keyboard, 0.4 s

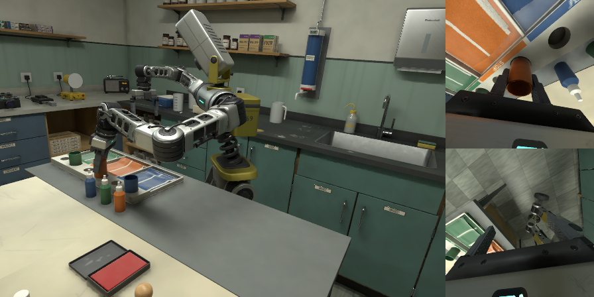R -368 303 1389, 6 100 -6, 76 0 65, 109. L -412 404 928, -24 97 0, 2 0 -100, 43. Base. Camera 466, 2 31 95, 100 -7 0

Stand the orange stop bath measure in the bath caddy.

L> f3 x5
